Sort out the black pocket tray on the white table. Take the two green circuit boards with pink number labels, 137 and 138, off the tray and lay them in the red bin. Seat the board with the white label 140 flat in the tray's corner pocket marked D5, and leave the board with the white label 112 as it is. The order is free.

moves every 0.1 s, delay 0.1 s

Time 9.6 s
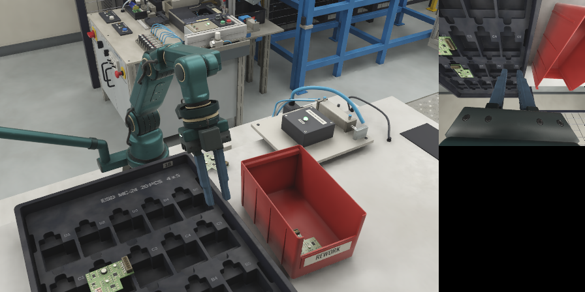C537 R502640391516592466591500542021

R434523475505497505500
R435525476504497505500
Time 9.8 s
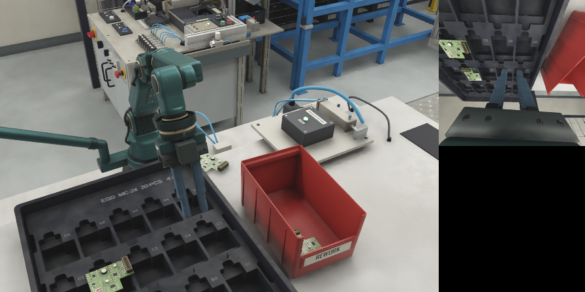C537 R492644387515594469590500544021

R437525477504497504500
R441523479504497504500
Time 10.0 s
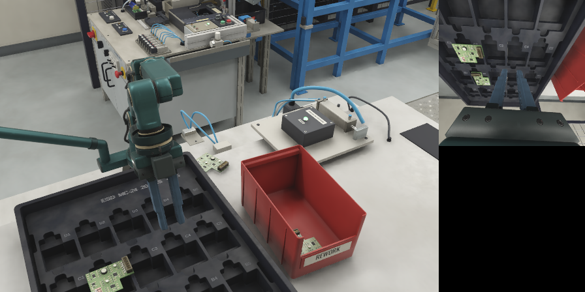C537 R479649383513595472589502546021

R452519483503497503500
R464515488
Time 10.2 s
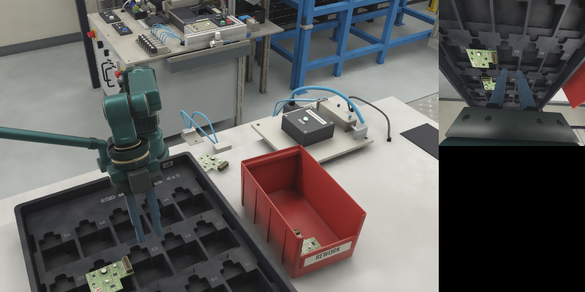C537 R470652379512596474588502548021

R478510493501499502500
hold
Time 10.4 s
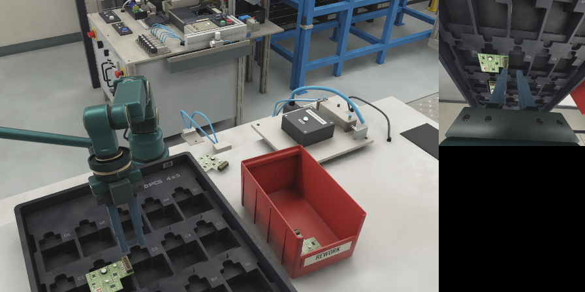C537 R464655377511596475587502549021

hold
hold
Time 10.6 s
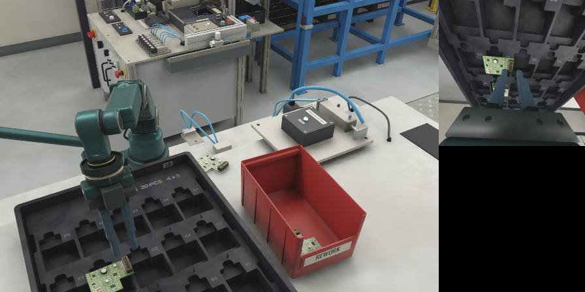C537 R463656377510596476587503549021

hold
hold
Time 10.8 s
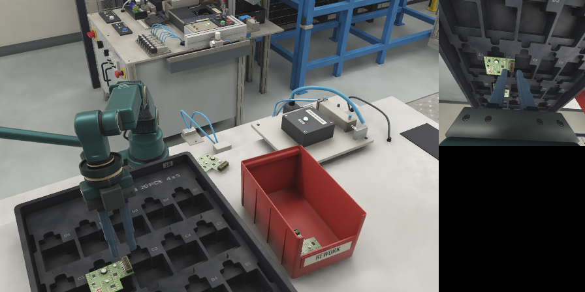C537 R462656377510596476587503549021

R500505499
R500511497
R501517496
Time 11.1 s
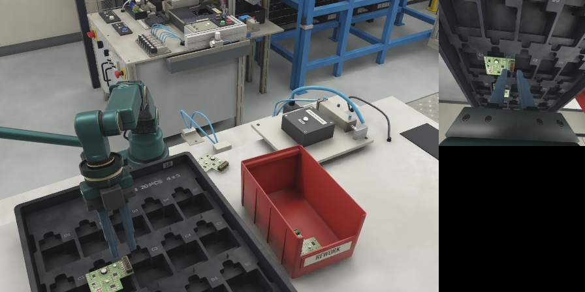C537 R462656377510596476587503549021

R501520496
R501519496
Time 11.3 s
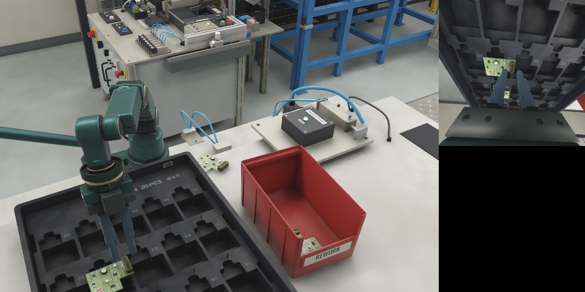C537 R462658376510596476587503549021

R501515497
R501510498
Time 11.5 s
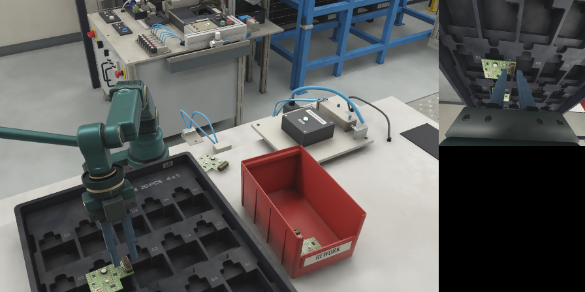C537 R463662375510597476587503549021

hold
hold
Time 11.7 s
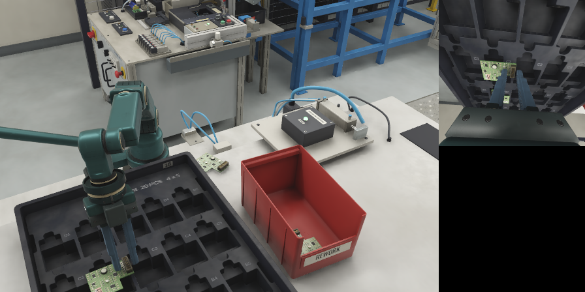C537 R463664375510597476587503549021

R500500500500500500486
hold
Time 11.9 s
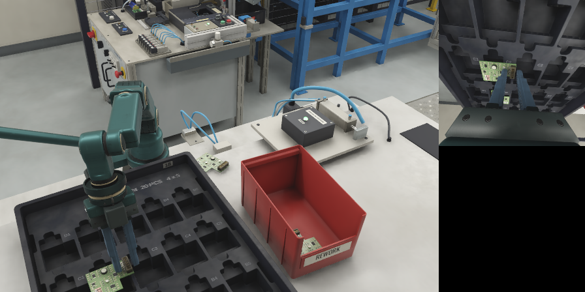C537 R463664375510596476587503549021

hold
R500500500
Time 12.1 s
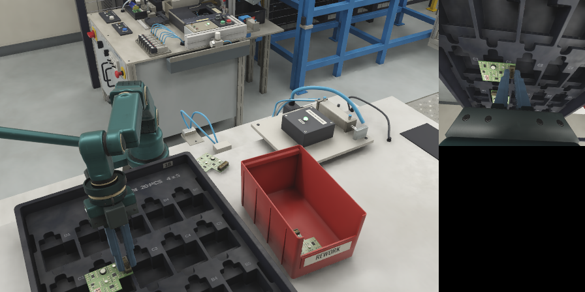C537 R463664375510596476587503549010

R500499500
R500495500500500500496
R500489501
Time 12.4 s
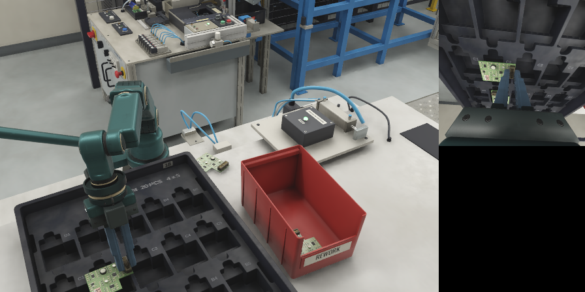C537 R463664375510597476587503549010

R499480503
R498473505
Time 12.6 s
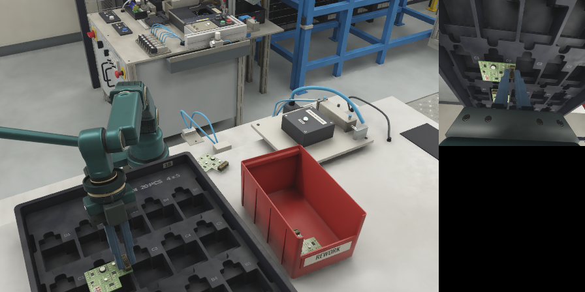C537 R463661375510596476587503549010

R497473507
R496478507
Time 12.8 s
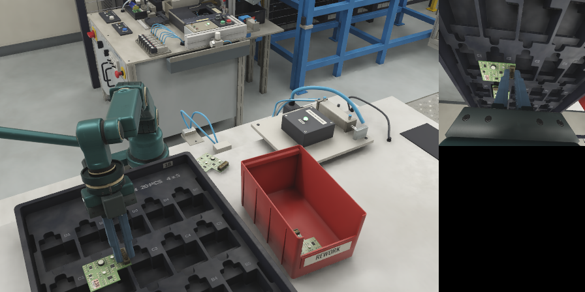C537 R462657376510596476587503549010

R497486506
hold
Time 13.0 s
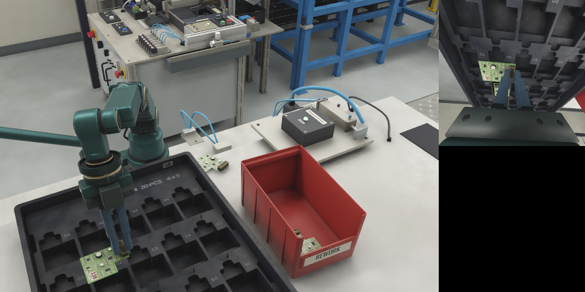C537 R462654377510596476587503549010

hold
hold
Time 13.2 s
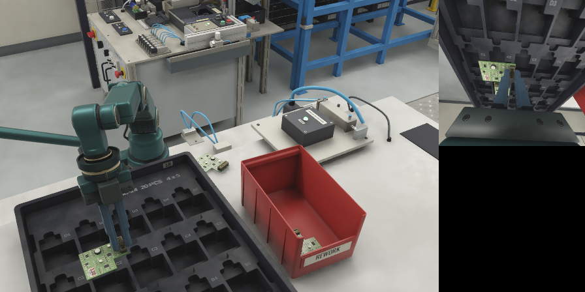C537 R462653378510596476587503549010

hold
R507497504
R516494508499500499500
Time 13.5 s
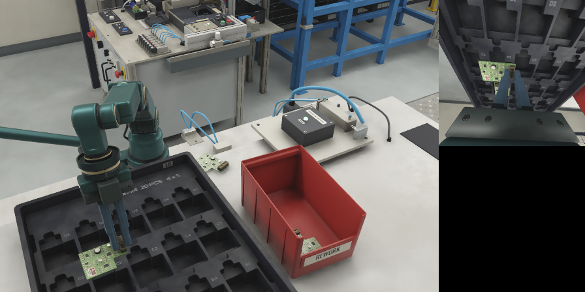C537 R462653378510597476587503549010

R529489514498499499500
R540485520497499499500
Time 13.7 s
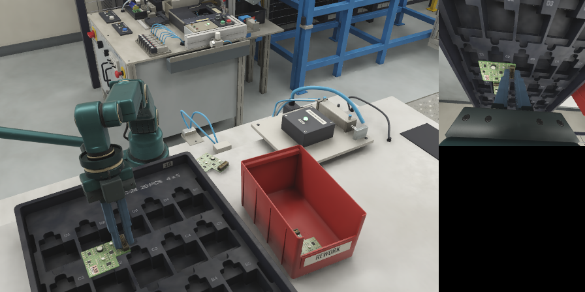C537 R463652379510596476587503549010

R550482525496499499500
R556480528495498499500
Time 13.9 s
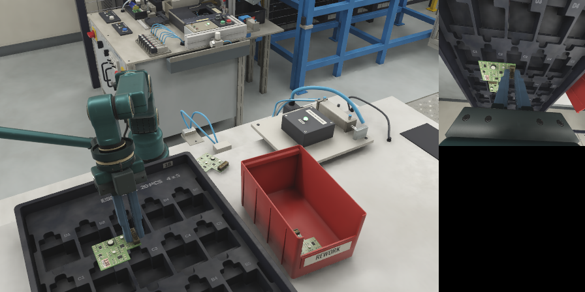C537 R469650381511596474587504549010

R558480530495498498500
R559480531495498498500
